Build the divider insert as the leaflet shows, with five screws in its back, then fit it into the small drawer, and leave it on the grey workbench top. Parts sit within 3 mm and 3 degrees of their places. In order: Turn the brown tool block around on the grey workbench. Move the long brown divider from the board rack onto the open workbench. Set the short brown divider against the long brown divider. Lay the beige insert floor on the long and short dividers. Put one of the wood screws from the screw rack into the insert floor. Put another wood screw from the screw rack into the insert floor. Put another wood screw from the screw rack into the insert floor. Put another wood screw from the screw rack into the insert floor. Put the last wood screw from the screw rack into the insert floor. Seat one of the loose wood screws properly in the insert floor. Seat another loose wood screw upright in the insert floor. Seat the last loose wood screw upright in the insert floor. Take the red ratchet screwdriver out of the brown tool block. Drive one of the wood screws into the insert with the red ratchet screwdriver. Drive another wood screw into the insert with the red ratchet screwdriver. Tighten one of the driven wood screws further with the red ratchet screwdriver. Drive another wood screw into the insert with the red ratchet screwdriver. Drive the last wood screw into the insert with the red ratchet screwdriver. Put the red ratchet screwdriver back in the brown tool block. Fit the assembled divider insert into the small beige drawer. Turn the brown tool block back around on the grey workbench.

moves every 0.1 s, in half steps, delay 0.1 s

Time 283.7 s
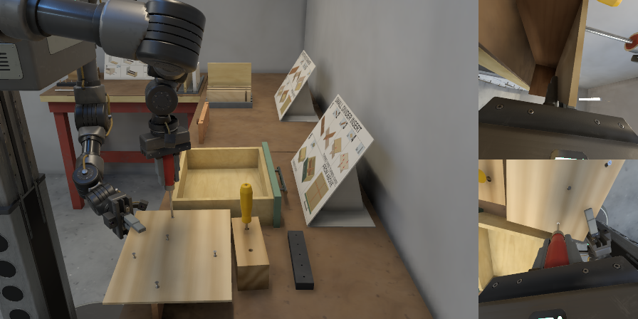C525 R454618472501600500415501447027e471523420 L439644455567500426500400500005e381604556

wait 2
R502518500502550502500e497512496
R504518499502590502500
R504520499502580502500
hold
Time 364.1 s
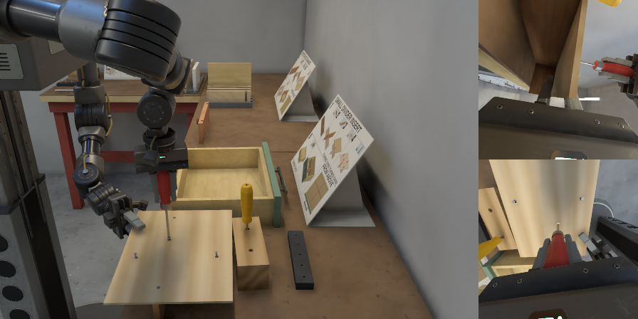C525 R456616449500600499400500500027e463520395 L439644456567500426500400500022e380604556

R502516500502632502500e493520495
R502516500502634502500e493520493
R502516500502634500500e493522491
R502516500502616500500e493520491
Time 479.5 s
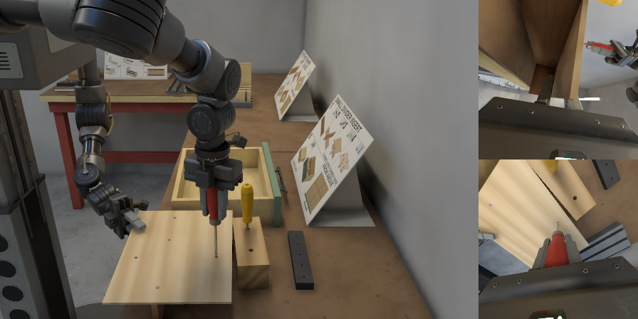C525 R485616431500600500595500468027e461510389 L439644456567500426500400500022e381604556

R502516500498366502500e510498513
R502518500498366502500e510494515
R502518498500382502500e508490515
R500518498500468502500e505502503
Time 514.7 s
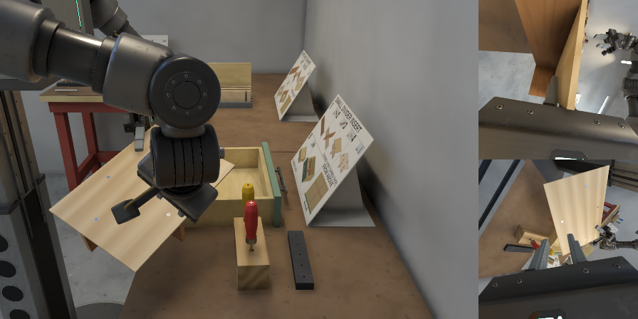C525 R468586394478566572425441531036e427509355 L438596473508541409500409459005e434580600

R468502486529512516500 L516424510542532484500
R483502494516506510500 L517424510543536476500
R492500499 L520426511542544470500
L519436507535554461500
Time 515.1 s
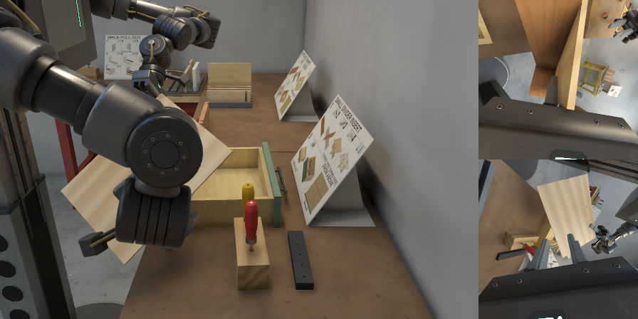C525 R463586392478549584434429525036e427513355 L441582476493570429476430433005e468540585

L519450505526566456500
L516460502520574453500
L518466500517576451500
L518470500517578451500
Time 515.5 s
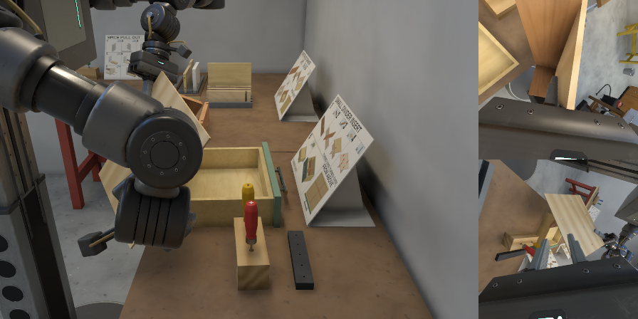C525 R462586392478549584434429525036e427513355 L444573478488587451428459444005e475511570

R498502502502500500500 L516472500517580451500
R484512532512500502500 L514476498512586454500
R465524571527500506500 L512482496506590457500
R457532597534500509500 L510490497503596463500
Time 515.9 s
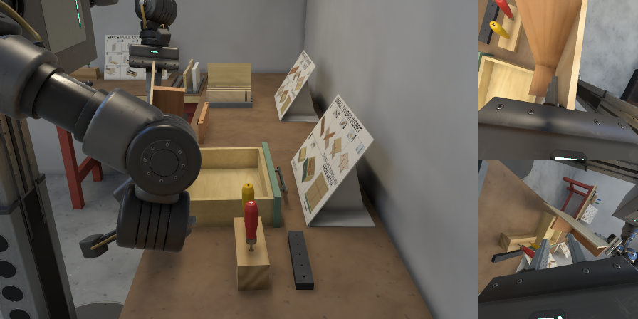C525 R461588396477545587435427521036e427515355 L447569477495595468401492492005e473495557

R460532603531500508500 L510492497499598466500
R468530601523500505500 L510496497498598468500e490474485
R470526603512502502500e458550490 L512496496497598466500
R474524603506502501500 L511496494500596468500
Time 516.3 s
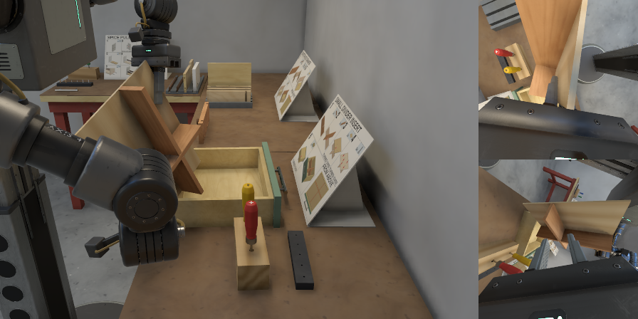C525 R454595416475526593439421506036e419529353 L450568476497596472419514557005e472490553

R476524600502502500500 L507496495500594470500
R481520581 L505496495499574476500
R489512552 L506496501498550482500
R494504527 L504496501499526490500
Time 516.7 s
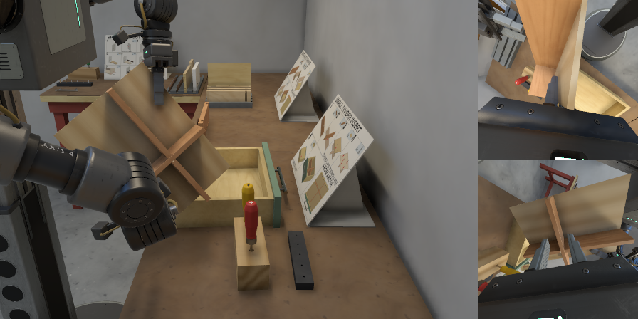C525 R449599433475525594439421505036e415537353 L451568475499597474467524591005e470485550

hold
L498496500498502500500
hold
L498496500
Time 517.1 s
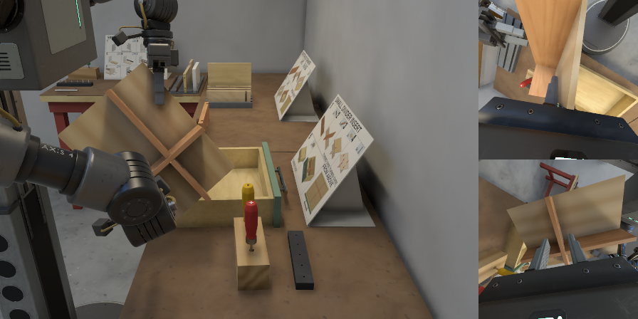C525 R449599435475525594439421505036e414538353 L452568476500597474475525594005e470484549

R500500502
R499502510
R496506529502500498500
R490510548502498498500
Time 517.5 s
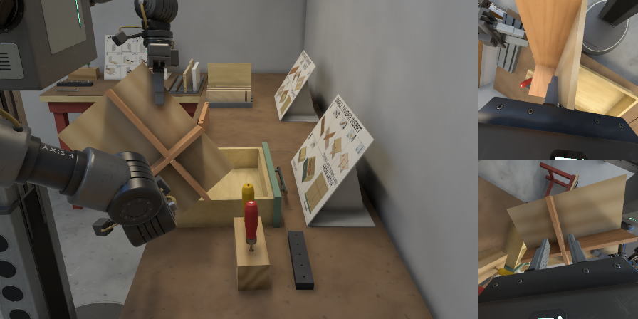C525 R449600436475525594439421505036e414538353 L452568476500597474475525594005e470484549

R488514560502498498500
R486516560500498498500
R484516559
R483514555
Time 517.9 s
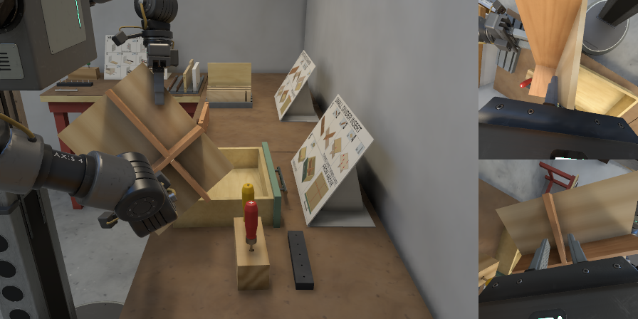C525 R446603447474525593438422504036e416543356 L452568476500597474475525594005e470484549

R485512549 L498496500498502500500
R487510540
R490508530
R493506519
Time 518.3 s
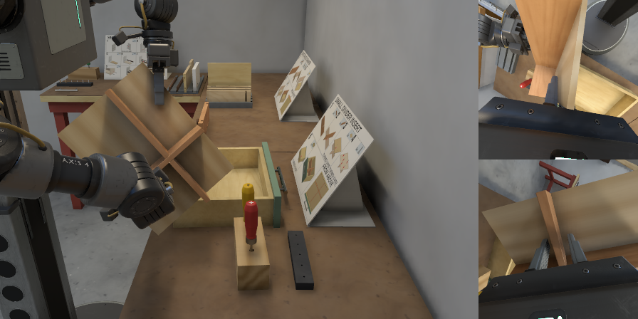C525 R444605456474525593438422504036e417548358 L451568476499597475476525594005e470484549

R497502508
hold
hold
R498498500500500500464
hold
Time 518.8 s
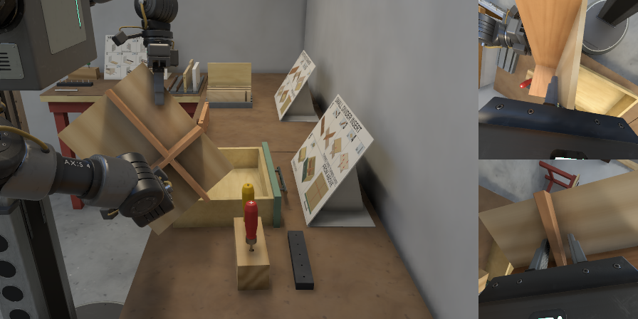C525 R443606458475525593438422504036e417549359 L451569476500597475476525594005e470484549

hold
R500500500
hold
hold
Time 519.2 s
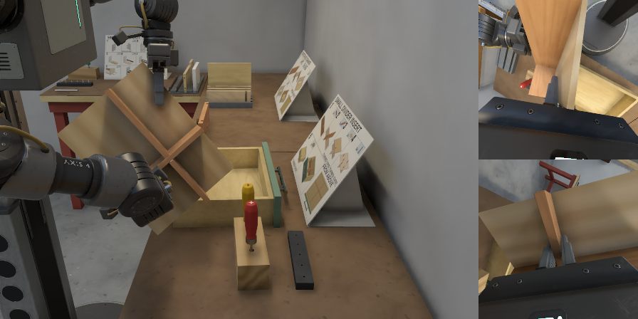C525 R443606458475525593438422504012e417549359 L451568476499597474476525594005e470484549

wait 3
R498498502502500500500 L500500500500500500521
Re504494499
hold
hold
L498498502
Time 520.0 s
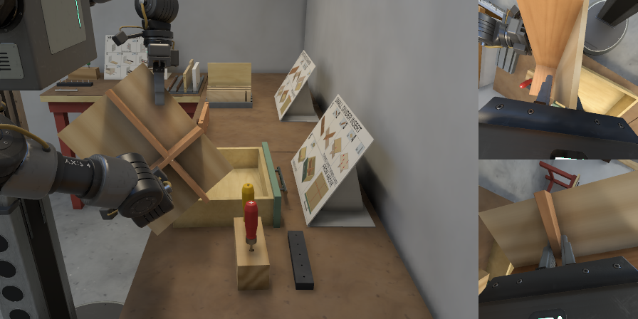C525 R443606458475525593438422504012e418548359 L452568475499597475476524594026e470484549

L497474508
R500496498 L496444515
R499490478491500495500 L497428521
R498480454481500493500 L499428524
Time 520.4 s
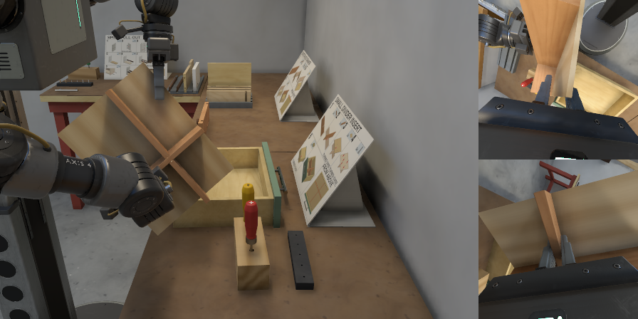C525 R443606458474525593438422504012e418548359 L451564477499597474476525594026e469481551

R497472448470500490500 L499442520
R498470456466500491500 L500460514
R505470477460498489500 L513482539500500500500
R514472496454498486500 L531496578
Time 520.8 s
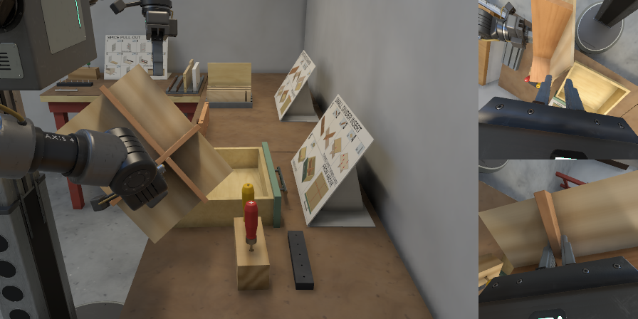C525 R443602449477545586434428519012e415538353 L451552480499597474476525594026e467473557

R518472514447498483500 L542510611504496499500
R519472522443500484500 L542520625508492499500
R515470524443498484500 L532534627514488496500e494506586
R515468520445498483500e617464571 L519544623518484496500e492506570
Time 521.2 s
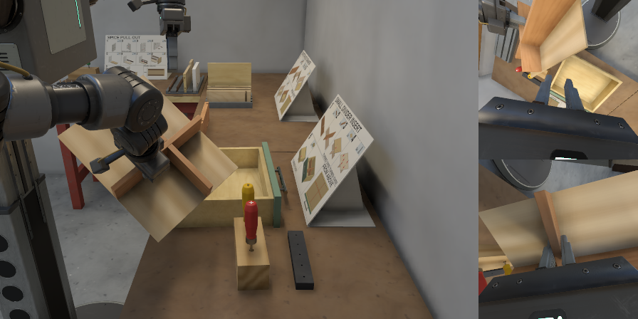C525 R446597449482575563428446544012e424532356 L458553498501597477473523594026e468474574

R516470516449492483500e625444588 L516552617523480495500e493504553
R518474514455484482500e623424600 L520556616525478494500e492496542
R516482514463470483500e601418599 L522556616523478495500e489494536
R512488516473458483500e579420592 L522550614523480495500e491498534
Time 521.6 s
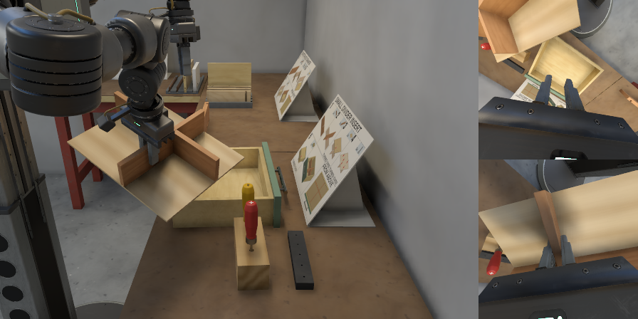C525 R450592453492596527419478554012e453517378 L463564525506600493461509591026e465475588

R510494517480450487500e560422583 L515538591518484496500e491494519
R510496515482444488500e550420584 L509526561514488496500e495494509
R512496511484446488500e539432579 L502512528e496492503
R512496511486448488500e531440576 L499504508e498496498
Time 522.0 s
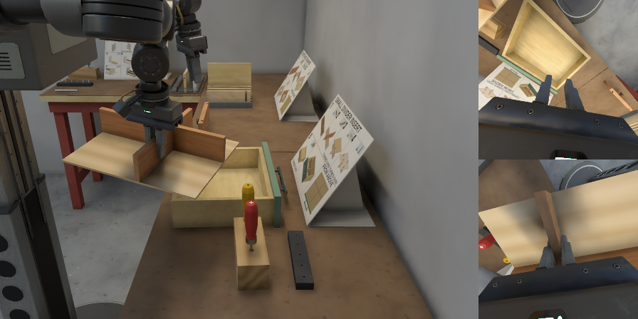C525 R452592456495599510405492529012e462506391 L466571541509600504452501588026e464474592

R510496511491460491500e520458558 L500500500e500500498
R507496509493472495500e511476537
R503496506498486498500e504492512
R500496502502496500500
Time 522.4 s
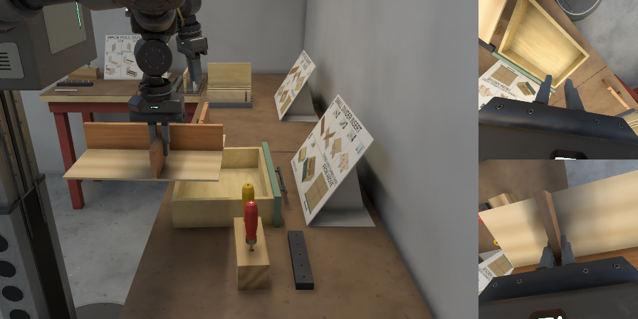C525 R454592458500600500400500500012e467497405 L466572542509599505451500587026e464474592

hold
hold
hold
hold
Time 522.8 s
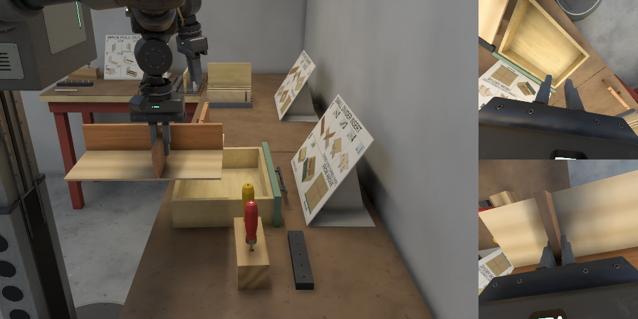C525 R454592457500600500400500498012e467497405 L466572542509599505451500587026e464474592

R498496502
R498496502 L496500503
R496496503 L496498503
hold
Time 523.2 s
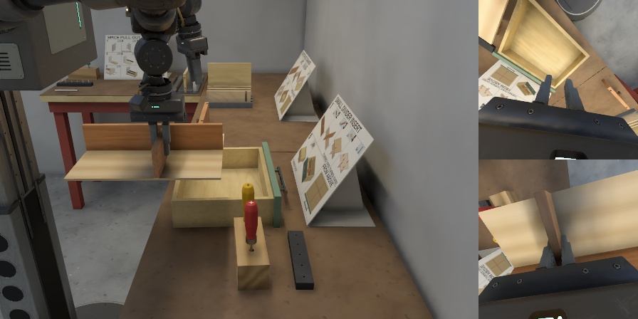C525 R454592458500600500400500498012e467497405 L466572542509599505451500587026e464474592

hold
hold
hold
B500500503
B500500508
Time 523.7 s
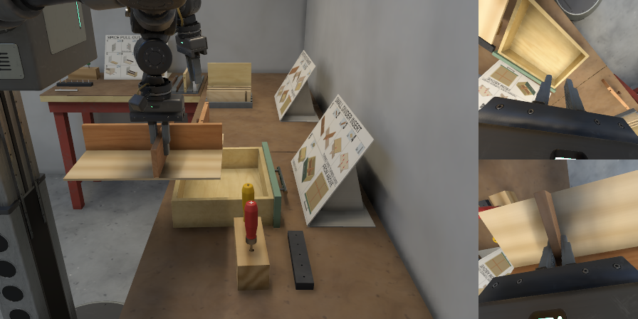C525 R454592458500600500400500498012e467497405 L466572542509599505451500587026e464474592

L498500500 B500500512
B500500514
B500500515
B500500515
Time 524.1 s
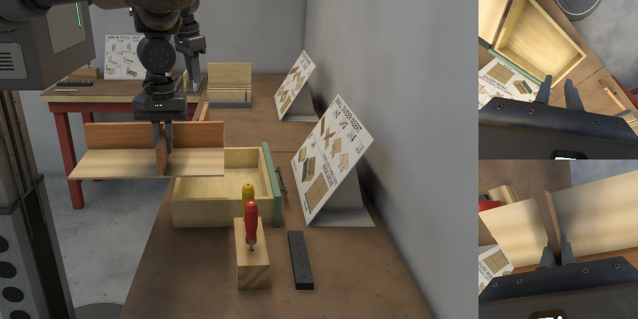C525 R456592461500600500400500495012e470497408 L464572546509599505448500586026e461474595

B500500514
B500500511
B500500507
hold
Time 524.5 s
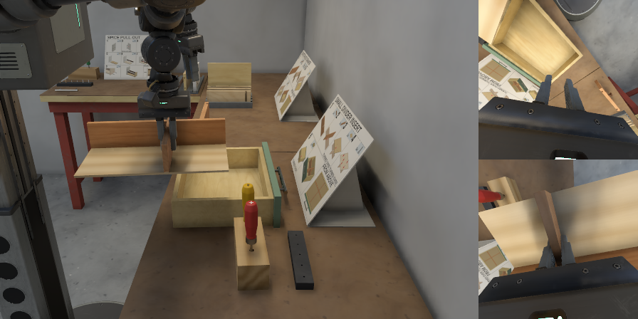C525 R457592465500600500400500491012e474497413 L463572550509599505445500584026e457474599

hold
B500500501
hold
B500500502
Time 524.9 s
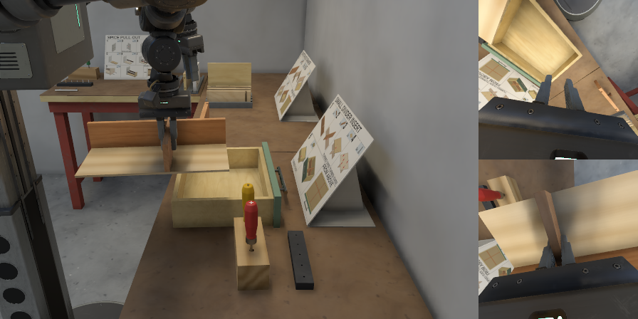C525 R457592465500600500400500491012e474497414 L462572550509599506445500583026e457474600

B500500503
B500500504
B500500504
B500500504
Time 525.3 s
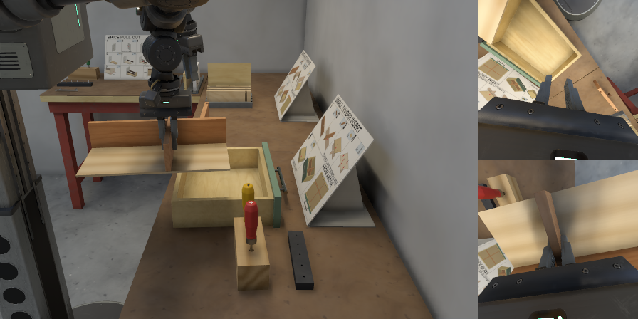C525 R457592466500600500401500490012e475497414 L462572551509599506444500583026e456474600

B500500505
B500500506
B500500506
B500500506
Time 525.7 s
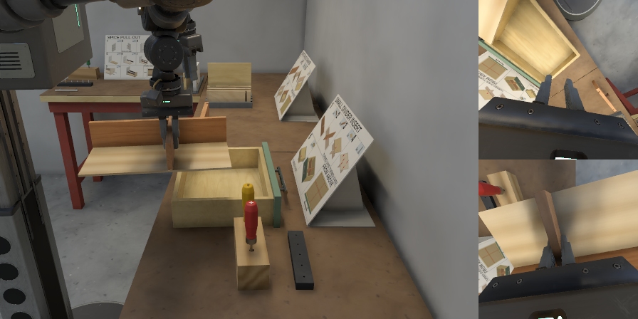C525 R458592467500600500401500488012e476497416 L461572552509599506443500582026e455474602

B500500507
B500500508
B500500508
B500500508
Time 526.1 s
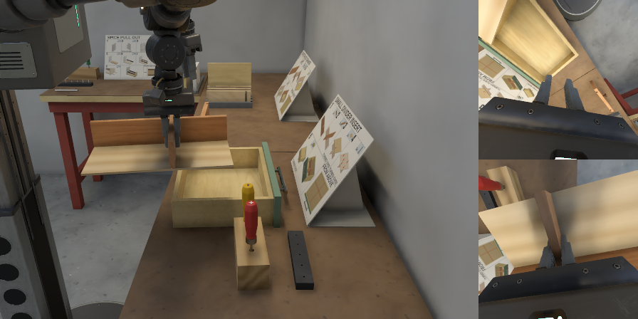C525 R459592469500600500401500486012e478497418 L460572554509599506441500581026e452474603

B500500508
B500500509
B500500509
B500500509
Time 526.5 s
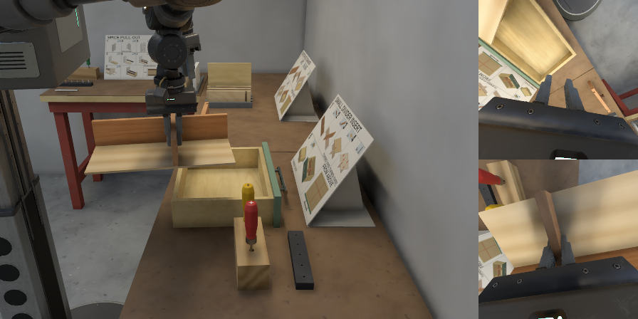C525 R459592472500600500401500484012e480497421 L459572557509599506439500579026e450474606

B500500509
B500500509
B500500509
B500500509
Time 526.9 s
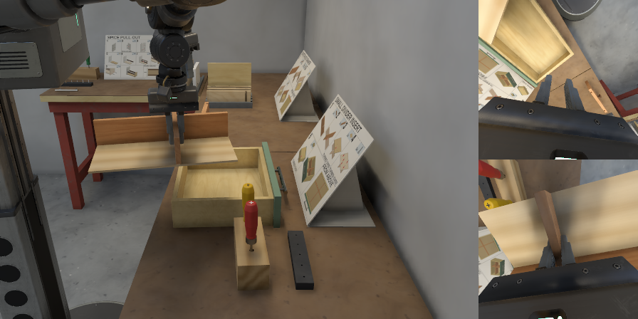C525 R460592474500600500402500481012e482497424 L457572559508599506437500578026e447474608

B500500509
B500500509
B500500509
B500500509
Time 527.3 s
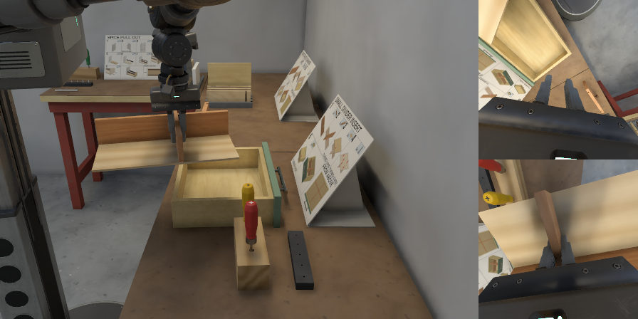C525 R461592477500600500402500479012e484497428 L456572562508599507435500576026e444474610

B500500509
B500500508
B500500508
B500500508
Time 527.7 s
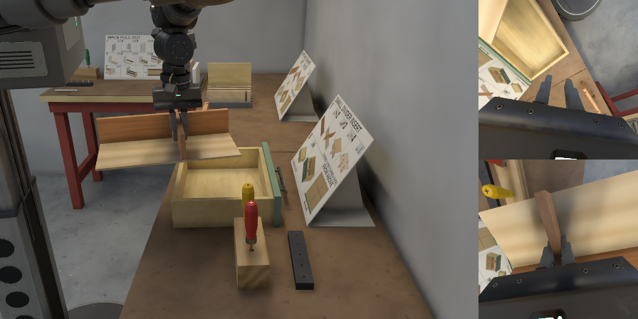C525 R462592480500600500403500476012e486497432 L454572565508599507433500574026e441474613

B500500507
B500500507
B500500506
B500500506
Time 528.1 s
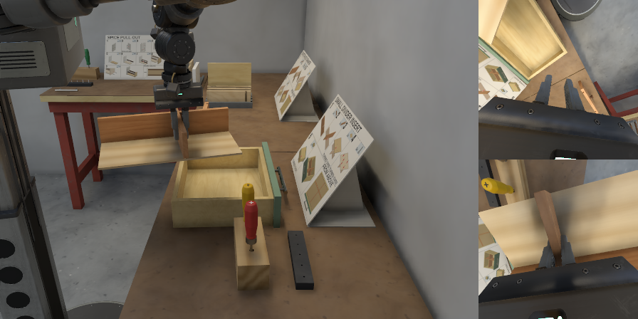C525 R462592482500600500403500474012e487497434 L453572566508599507432500573026e439474614

B500500505
B500500505
B500500505
B500500504
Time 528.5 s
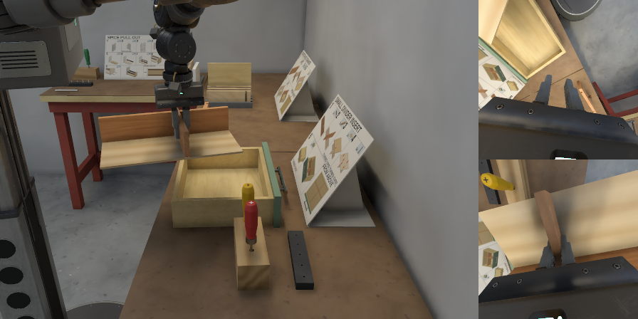C525 R462592483500600500404500473012e488497436 L452572568508599507431500572026e437474615

B500500503
B500500503
hold
B500500502
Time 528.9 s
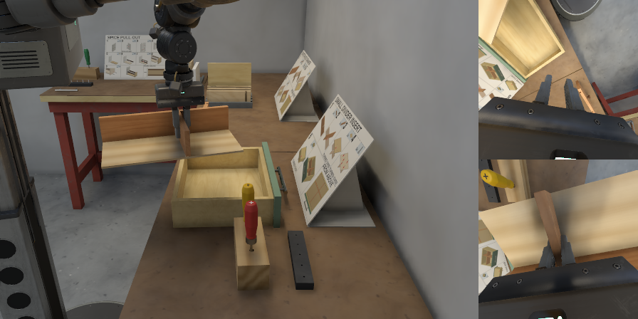C525 R462592484500600500404500472012e489497437 L451572569508599507430500571026e436474616

hold
hold
B500500502
B500500506
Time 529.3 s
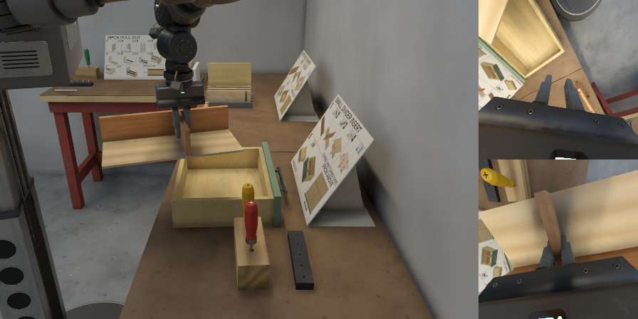C525 R462592485500600500404500471012e489497438 L451572569508599507430500571026e435474616

B500500511
R498496502502500502500 B500500514
B500500516
B500500516
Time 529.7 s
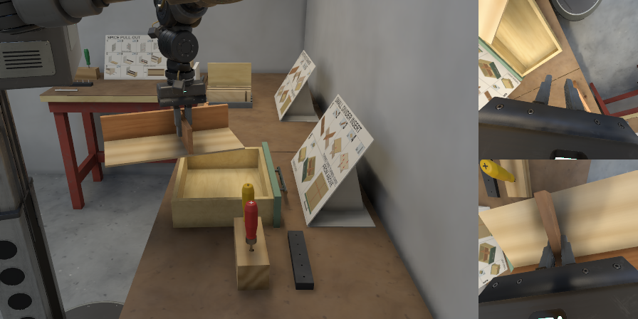C525 R463592488500600500405500468012e491497441 L449572572507599507427500569026e432474618

B500500514
B500500511
B500500507
B500500503
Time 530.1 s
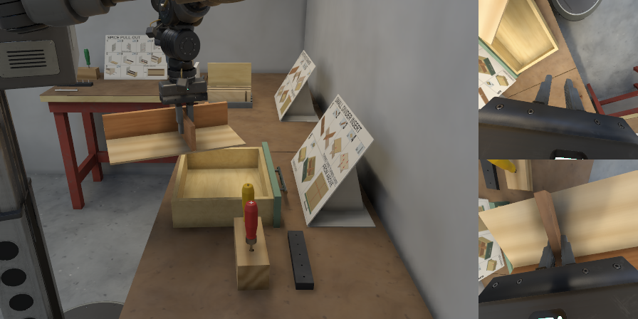C525 R463592492500600500407500465012e494497446 L446572575507599508425500566026e427474621

hold
B500500501
hold
B500500502
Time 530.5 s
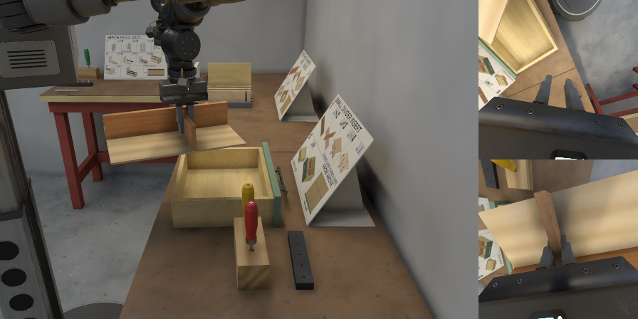C525 R464592492500600500407500464012e494497447 L446572575507599508424500565026e427474622

B500500503
B500500504
B500500504
B500500504
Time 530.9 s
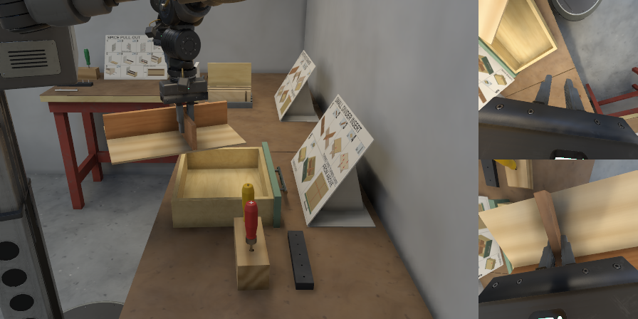C525 R464592493500600500407500463012e494497448 L445572576507599508424500565026e425474622

B500500505
B500500506
B500500506
B500500506
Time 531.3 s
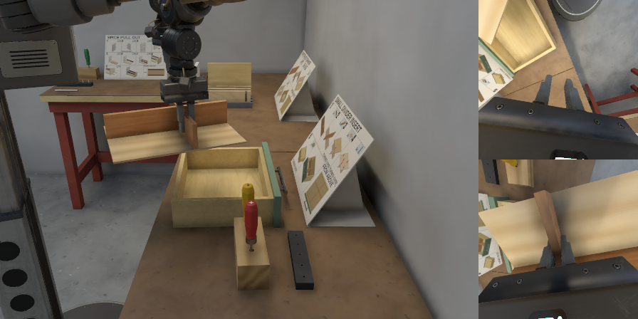C525 R464592495500600500408500462012e495497450 L444572577507599508423500564026e424474623

B500500507
B500500507
B500500507
B500500508
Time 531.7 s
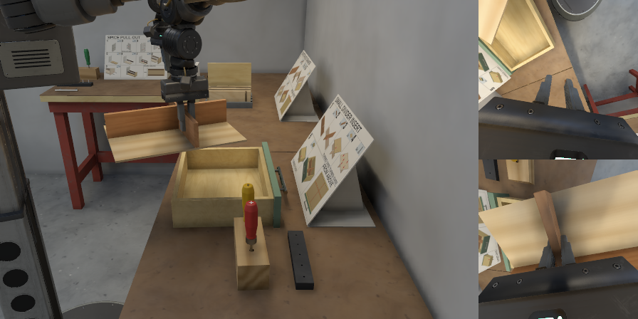C525 R464592497500600500408500460012e496497453 L442572579507599508422500562026e422474624

B500500509
B500500509
B500500509
B500500509
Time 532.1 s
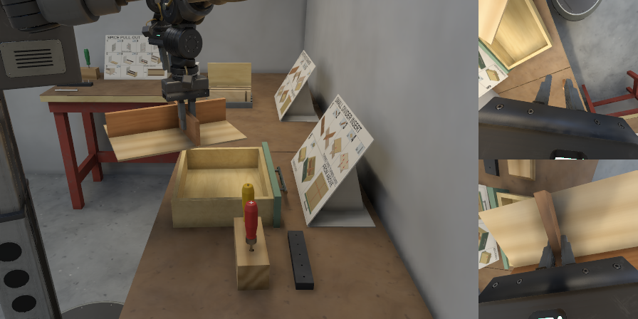C525 R464592499500600500409500458012e497497456 L440572581507599508420500560026e418474626

B500500509
B500500509
B500500509
B500500509
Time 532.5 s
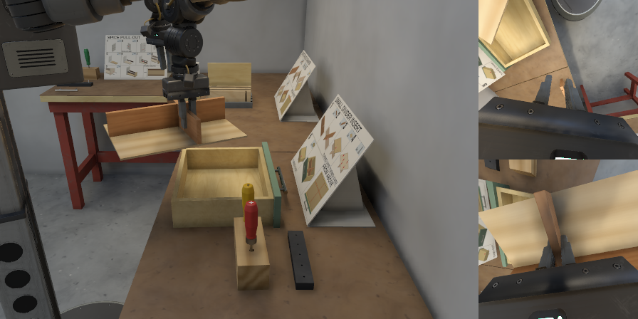C525 R464592502500600500411500455012e498497460 L438572583506599508418500558026e415474627

B500500509
B500500509
B500500509
B500500509
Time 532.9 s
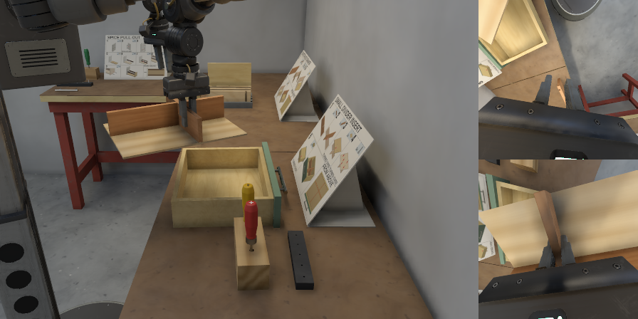C525 R464592505500600500412500453012e500497464 L436572585506599509417500555026e411474629

B500500509
B500500508
B500500508
B500500508
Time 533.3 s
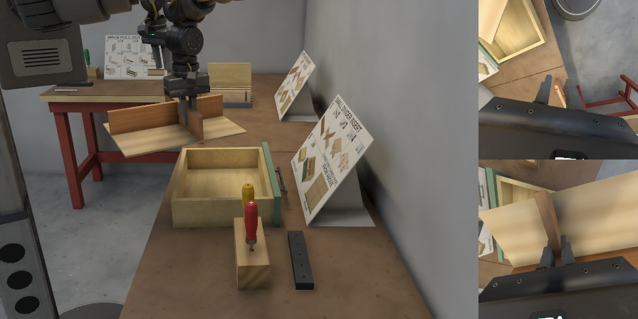C525 R464592508500600500413500451012e500497467 L434572587506599509416500554026e408474630

B500500508
B500500507
B500500506
B500500506
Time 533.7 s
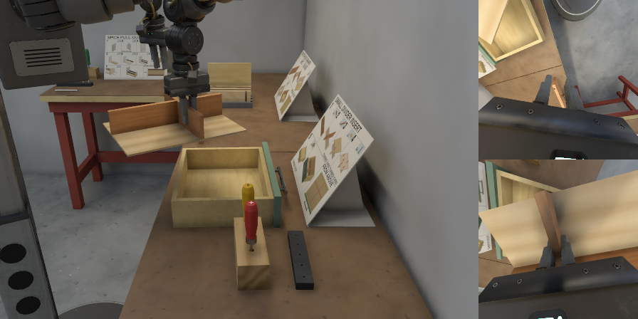C525 R464592510500600500414500449012e501497470 L432572589506599509414500552026e406474631

B500500506
B500500505
B500500504
B500500504
